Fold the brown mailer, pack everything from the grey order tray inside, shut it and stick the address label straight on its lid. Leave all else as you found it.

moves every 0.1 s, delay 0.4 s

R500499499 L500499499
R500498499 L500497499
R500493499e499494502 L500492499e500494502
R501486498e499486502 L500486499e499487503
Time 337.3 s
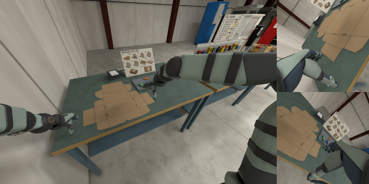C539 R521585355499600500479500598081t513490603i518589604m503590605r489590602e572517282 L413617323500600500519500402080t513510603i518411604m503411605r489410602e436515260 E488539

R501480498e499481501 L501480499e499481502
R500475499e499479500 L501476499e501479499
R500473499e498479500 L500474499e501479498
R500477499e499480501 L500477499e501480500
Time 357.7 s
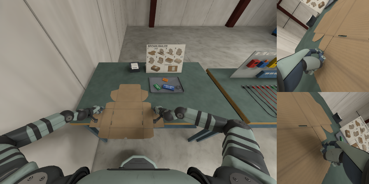C550 R539672338499600504476496597000t527566580i525591602m505534554r492532549e606602282 L425672340502600505475505403000t527435579i524411602m505466554r492469549e381590262 E500550

R480488488499490498500i500502499 L490503528503518495500
R480488487500490499500e492500508 L490504528504518495500
R481488486500491499500e492501508 L491503527504518495500
R485490488500492499500 L493502521503515496500
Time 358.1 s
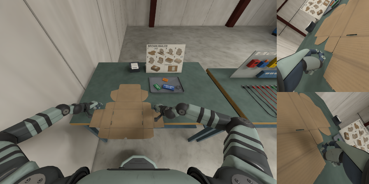C550 R538665338500600504471496596000t527566580i524590603m505534554r492532549e607598283 L420667349506600506459508409000t527435579i524412603m505466554r492469549e382589265 E500550

R487491491500493499500 L494501518503512497500
R489493492500494499500 L493501516503511498500
R492495494500496500500 L496498511502507499500
hold
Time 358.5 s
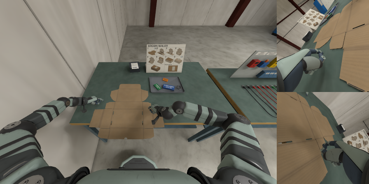C550 R529660332502600503458498591000t527566580i524592602m505534554r492532549e604597287 L416669361516598508437516424000t527435579i524408602m505466554r492469549e391592278 E500550

L500498499500500500500
hold
hold
hold
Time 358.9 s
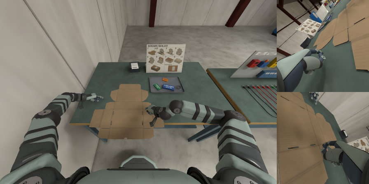C550 R524657329503600504450498587000t527566580i524592602m505534554r492532549e601596289 L414670368521598508426521436000t527435579i524408602m505466554r492469549e404596291 E500550

hold
hold
hold
hold
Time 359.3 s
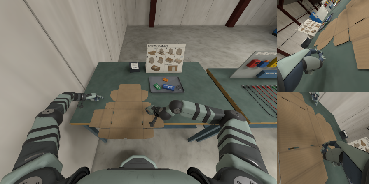C550 R524657329503600504450498586000t527566580i524592602m505534554r492532549e601596290 L413670369521597508426521436000t527435579i524408602m505466554r492469549e405596292 E500550

Rt500499500
Rt500492509i499500501m500499506r500499501
Rt496469523i497499501m499502524r500496514
Rt492446526i495497502m499522545r498513543
Rt489438517i495497502m499550545r498542552
Rt488448503r497557538
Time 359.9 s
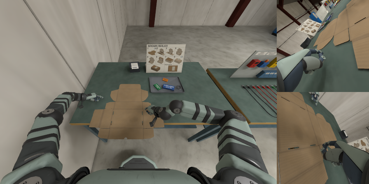C550 R524657329503600504450498586000t527565580i524592602m505534554r492532550e601596289 L413670369521598508426521436000t527435579i524408602m505466554r492469549e405596291 E500550

Rm499534509r499550513
Rm500518500
Rm500510499r500511498
hold
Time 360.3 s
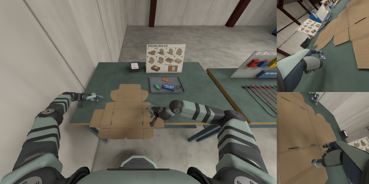C550 R524657329503600503450498586052t519512607i519591604m504562603r490550598e601596289 L413670369521598508426521436000t527435579i524408602m505466554r492469549e405596291 E500550

Lt502499500i500497499m500500502
Rt500499500r500501500 Lt511495499i500490495m500501518r500502509
Lt516488494i499479487m499475547r499492536
Lt517483488i499477483m499427544r496453552
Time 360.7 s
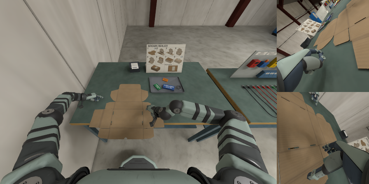C550 R524657329503600503450498586081t513490603i518588605m504589605r489589602e601596289 L413670369521598508426521436000t527435579i524408602m505466554r492469549e405596291 E500550

Lt510483484i498484487m499406515r494414529
Lt504487485i499493493m500425487r495420503
Lt500493491i500496495r497452485
Lt499497496i500497496m500489490r499485490
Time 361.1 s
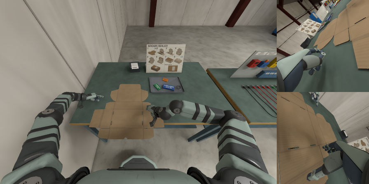C550 R524657329503600504450498586081t513489603i518588605m504590605r489590602e601596289 L413670369521598508426521436000t540428578i524393594m504461587r492470570e405596291 E500550

Lt499499500r499492493
Lr500495494
R496501494500497500500t500508501i500497500m500497500r500497500
R486504484500489500500t500510501i500493500m500493500r500493500
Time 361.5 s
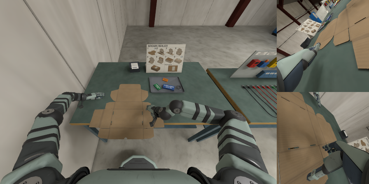C550 R524657329503600503450498586081t513489603i518588605m504590605r489590602e601596289 L413670369521598508426521436022t547413562i522381583m504374588r486385589e405596291 E500550

R479506475500483500500t500509501i500491500m500490500r500490500 Lr500499499
R477506473501482500500t500507500i500491499m500489500r500489500
R477506472501482500500t500506501i500501500m500499500r500494500e492510501
R477506472500482499500t500520500i499494501m500496500r500495500e490511503
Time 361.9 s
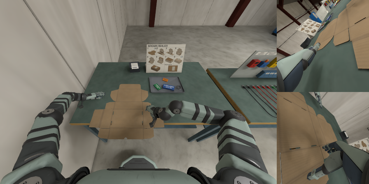C550 R522657328503600504446498584081t513493604i518585605m504588605r489588602e601596289 L413670369521598508426521436024t547412562i522380581m504371586r485379583e405596291 E500550

R477506473500482500500t499503500i500497500r500499500e488509504
R477506473500482500500t500504500i500498500m500498500r500498500e488509504
R477505473501482500500t500493499i500500499m500497500e486509505
R477506473501482500500t500495500e485509506
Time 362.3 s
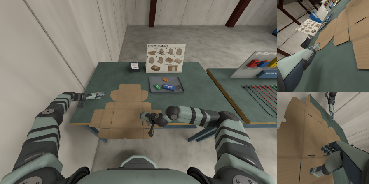C550 R512660316502600505425498567064t513502605i518579606m504580605r490578602e599599290 L413670369521598508426521436024t547412562i522380581m504371586r485378582e405596292 E500550

R481509477500485500500t500496500e486510504
R486515484500491500500e489513499
R492518490500496500500e493513496 L503501498
R498515496e498510495 L505508499500498502500
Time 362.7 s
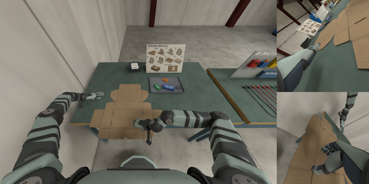C550 R501663305501600507410498543056t513507604i518575605m504576605r490576602e593603292 L413670369521598508426521436024t547412562i522380581m504371586r485378582e406596292 E500550

R501512499 L506513500500496503500
R502512501 L507514499501496502500
R502510501 L512511500501498501500
R502505500 L523505501500500500500
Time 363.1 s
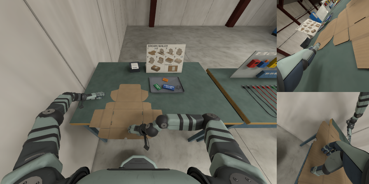C550 R496670299501600507405499532058t513504605i517575605m504575605r490575602e588609292 L414671369520598508426521436024t547412562i522380581m504371586r485378582e406597292 E500550

L532501502499503499500
Rm499499501 L534499501499504498500
L535499502499504497500
L535499502500504497500
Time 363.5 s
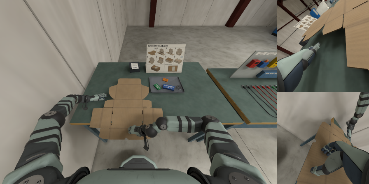C550 R496674300501600507405498532058t513504605i517574605m504575605r490575602e588611291 L418677370518598510429519433024t547412562i522380581m504371586r485378582e406600291 E500550

Rm499498500 L534499501500503498500
L535500501499503498500
R500497500 L528499501499503498500
R500491500 L515499500
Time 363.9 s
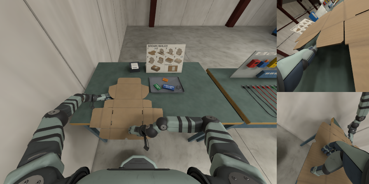C550 R496674300501600507405498532059t513504605i517574605m503576606r490575602e589611290 L433677371522597507426521437024t547412562i522380581m504371586r485378582e409600293 E500550

R500486500m501500500
R500484500m501501500
R499483508
R498481523e495486510
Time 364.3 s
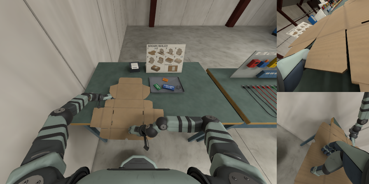C550 R496673300501600507405498532058t513504605i517574605m503574606r490575602e588611290 L445677372524597505423522440024t547412562i522380581m504371586r485378582e413601295 E500550

R498484537e493486511 L501499499501500500500
R498492544e492489510 L501500500502501500500i500500501
R498499546e489492509 L500501500503501500500
R498501547e487492509 L500500500504501500500
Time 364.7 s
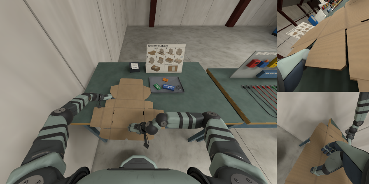C550 R495666303501600507405498532058t513504605i517574605m504574606r490575602e588607294 L445677372525597505424522440024t547412562i522380581m504371586r485378582e413601295 E500550

R499503542e486495508 L500500500504501500500i501500500
R500506530e488500505 L501500500504501500500i500500499
R500509518 L501501500504501500500i500500499
R500512507 L500500500504501500500i500499499
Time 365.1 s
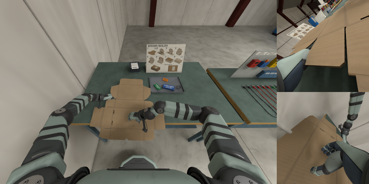C550 R494663322501600506405499532058t513504605i517574605m504575606r490575602e584602298 L445678372525597508423525441025t547412562i522379581m504371586r485378582e413601295 E500550

R502515500 L501500500504501500500i500500499
R502518498 L501500500504501500500
R503517498m499502501 L501499500503501500500i500500499
R503513497 Li500501501
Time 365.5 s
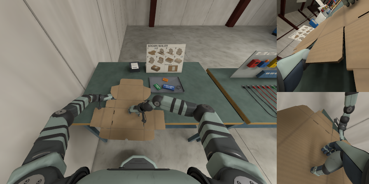C550 R493666334500600507405498532058t513504605i517574605m504574605r490575602e579601300 L445679373525596513422528444024t547412562i523380581m504371586r485378582e414603294 E500550

L501498500t500501501
Rt501502501i501501501m500501500 Li500501501
Rt501503501 Li500501501
L507497502503502500500t501500500i500500501
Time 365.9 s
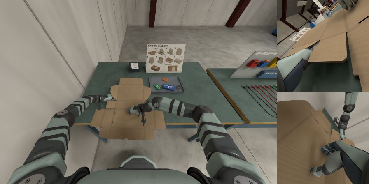C550 R493670336500600507405497532059t512502604i517574605m503574605r490575602e578602300 L445680375525595517421531446024t546412562i523380581m504371586r485378582e414605294 E500550

Rt501504500i501502500 L519496505510506500500t500499499
Rt500506500i500498500m500498500 L526492507514510499500t501500499i500499500
Rt501516500i500493500m500495500 L523484505515512499500i500498498
Rt501527498i501488499m500492499 L518478502515513498500i500499498
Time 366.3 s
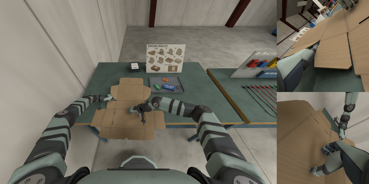C550 R493670336500600507405498532059t513502605i518573606m503575605r490575602e578602301 L445679375526595518421531447024t546413563i522381583m504371586r485378582e415605295 E500550

Rt501523499i501491500m500495499 L515477499514513498500
Rt500517500i501494500m500499500 L513478498513513499500t502500499
Rt501510499i500499500m500503500 L512480498513514498500t503500499i500501500
Rt501506500i500501500m500504500 L512481497513514498500i500501500
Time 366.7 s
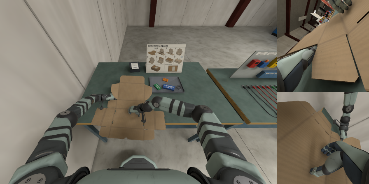C550 R493670336500600507406497533058t513501604i517573605m503572605r490575602e578602300 L453675378532589532416542466025t545412563i523379582m504371586r485378582e417606294 E500550

Rt501504500i500502500 L513481495513514499500t501500500
Rt501502500i501503500m500502500 L512481493513514500500t499500500i500497496
Rt501501500i501504500m500502500 L510482490513513501500t498500501
L507482488513512501500
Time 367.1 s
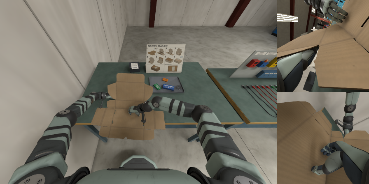C550 R493670336500600507405498532050t512507604i517569605m503570605r490575602e578602301 L458666378543580542413550493024t548413562i522382585m504371586r485378582e416605296 E500550

Rt501500501 L503482485514511501500
Ri500505501 L501482480515510501500t500499499
L499484474517507501500t500499498
Rt501500500 L499486469518504500500t501499498
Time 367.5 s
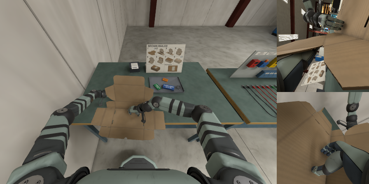C550 R493670336500600507405498532052t512506604i517569605m503573605r490575602e578602301 L463656374552570548415547524024t546413564i522382585m504371586r485378582e413600295 E500550

L499490465518501500500t503499497
L496495477511500499500
L492502502496502499500t506500497
L487507524486501500500t508501496
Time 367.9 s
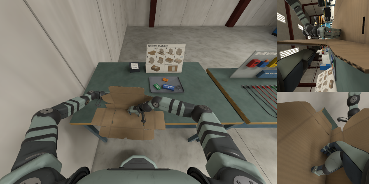C550 R493669336500600507405498532053t512506605i517569605m503574605r490575602e578602301 L463649364557557559418537543023t544412564i522382585m504371586r485378582e400593289 E500550

Ri500505500 L482511532482499501500t508501496
Rt502499501 L479514529482497501500
L478514520485493500500
L477512513488488500500
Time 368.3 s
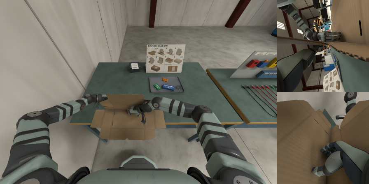C550 R493670336499600508405497531053t511506604i518570606m503574605r490575602e578603301 L460649364557556560418537543022t544412563i522382585m504371586r485378582e400593289 E500550

L476511509489486501500t503501500
L475511507490485501500t502501501
L473511505490485502500
L470510503491484502500t500500501
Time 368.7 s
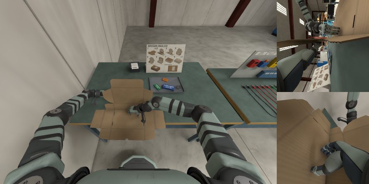C550 R493669336500600507405498532055t513505604i518572605m503574605r490575602e578602301 L451655373553568550415545528023t548412560i522382585m504371586r485378582e409599294 E500550

L469510502492484502500
L466510497490485502500t498500501i500501500
L462509486488487500500t497499501i500498497
L459507478488488497500
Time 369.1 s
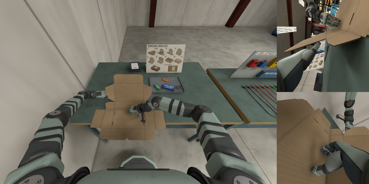C550 R493669336500600507405498532055t512505605i518572605m503574605r490575602e578602301 L439660376540577549411546501024t550413561i522382585m504371586r485378582e409601293 E500550

L457507474487488496500t496499501
L465505478489490497500t498499500i501497496
L483503489494495498500t501500500
L497501497t501500500
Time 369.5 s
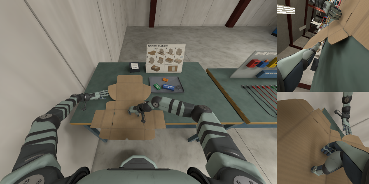C550 R493669336500600507405498532055t512505605i518572605m503574605r490575602e578602301 L422665372530585543413543475023t548413562i522383586m504371586r485378582e402600288 E500550

Lt501501500
Lt501500500
L501499500
Lt497499500
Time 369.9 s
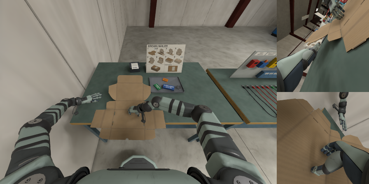C550 R493670336500600507405498532055t512505605i518572605m503574605r490575602e578602301 L410667365529589536419543460023t547413562i522382585m504371586r485378582e396599282 E500550

Lt496499502m500504504
Lt497504506i501505505m500536520r501515512
Lt495510511i502513511m500579510r503560518
Lt490516514i502517513m501589471r506587490
Lt483518511i501516510m501561453r505572458
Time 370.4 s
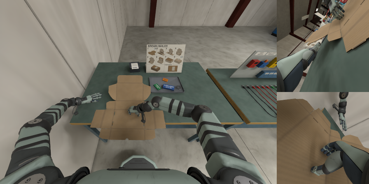C550 R493669336500600507405498532055t512505605i518572605m503574605r490575602e578602301 L410667365529589536419543460024t547413562i522382585m504371586r485378582e396599282 E500550

Lt486513507i500512506m501521457r504536450
Lt492505501i500506502r501506470
Lt498503500i500502500m500500493
Lt500502501i501499499m500500497r500500497
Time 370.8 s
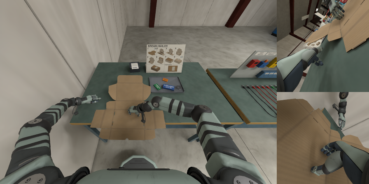C550 R493669336500600507405498532055t512505605i518572605m503574605r490575602e578602301 L410667365529589536419543460000t539424575i524398598m504459585r489451592e396599282 E500550

L506498495495500502500t500501500
L511497488488501503500t500501500
L514496485485501504500
L515498484485501504500
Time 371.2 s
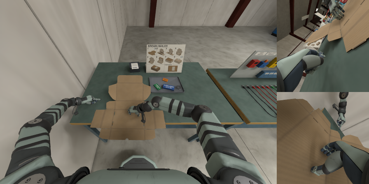C550 R493669336500600507405498532055t512505605i518572605m503574605r490575602e578602301 L410667365529589536419543460000t528433579i523410604m505466555r492469551e396599282 E500550

L515508488489501503500
L515521495495500502500
L521520499
L527509499
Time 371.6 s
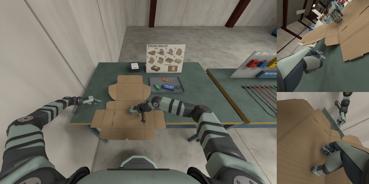C550 R493670336500600507405498532055t512505605i518572605m503574605r490575602e578602301 L415666360525595520417532455000t528434579i524411604m505466554r492469550e393592282 E500550

L520495493500503500500
L508483486500505500500e489488491
L505478483500507500500i500497498e487486488
L509477483500508500500i500496498
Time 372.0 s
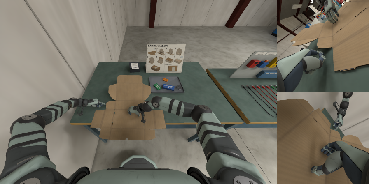C550 R493669336500600507405498532055t512505605i518572605m503574605r490575602e578602301 L422673357523597513416526453000t528434579i524411604m505466554r492469550e394592283 E500550

L516480484499506501500i501496497
L521482485498503502500i501495497
L524486487497497504500i501495496
L526489490497492506500i502495496
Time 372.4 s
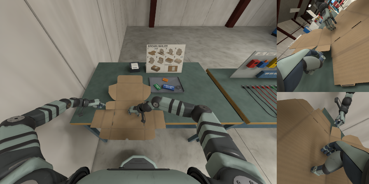C550 R493669336500600507405498532055t512505605i518571605m503574605r490575602e578602301 L426666351523597511412526460000t528434579i523412604m505466554r492469550e390587280 E500550

L526492492496488506500i502496495
L524494494496485506500i502495495
L522497496496484506500
L521500498496484506500i500497498
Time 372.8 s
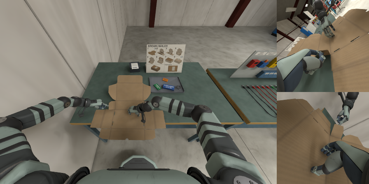C550 R493669336500600507405498532055t512505605i518572605m503574605r490575602e578602301 L436658344517598508412519457000t528434579i524410603m505466554r492469550e386580275 E500550

L521503499496485506500
L521506501495485505500i500499500
L521511504496485504500i500500501
L521516505498486503500
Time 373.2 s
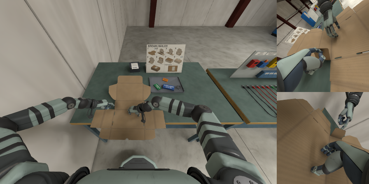C550 R493669336500600507405498532055t512505605i518572605m503574605r490575602e578602301 L444657342508600505421509439000t528434579i525406599m505466554r492469550e385578274 E500550

L515513504499491501500i499500502
Li499501502
L497494498502504499500
L492484494504510497500i500501501e486498482
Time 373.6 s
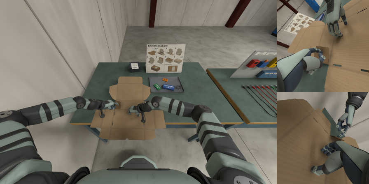C550 R493669336500600507405498532055t512505605i518572605m503574605r490575602e578602301 L453661342501600500437501422000t528434579i525405599m505466554r492469550e390579281 E500550

L489480493506513495500
L489480493507512494500i500501501
L489481493507511493500
L489483492507510492500
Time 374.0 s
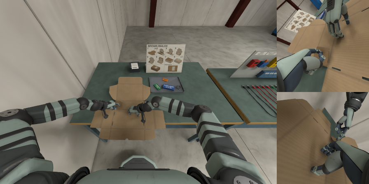C550 R493669336500600507405498532055t513505605i518572605m503574605r490575602e577602301 L454661342501600502438502422000t528434579i524406601m505466554r492469550e391580283 E500550

L496494479506506492500
L505507463505502493500
L509514454505501494500
L510514453505500494500
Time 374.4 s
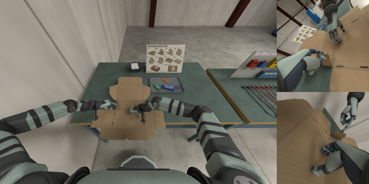C550 R493670336500600507405498532055t512505605i518572605m503574605r490575602e578602301 L449653339512599511426517435000t528434579i524407602m505466554r492469550e384579272 E500550

L510514452505500494500
L511514452505500494500
L513517454507501492500
L515519455508502490500
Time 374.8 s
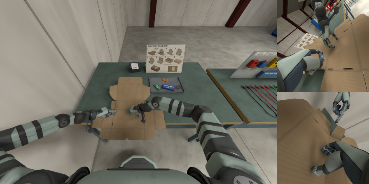C550 R493670336500600507405498532055t512505605i518572605m503574605r490575602e578602301 L451655324523596519426529440000t528434579i524408602m505466554r492469550e379581259 E500550

L516520456509503489500
L516520457510502488500e508531508
L516526462510502488500e514543512
L516534470510501488500e523555514
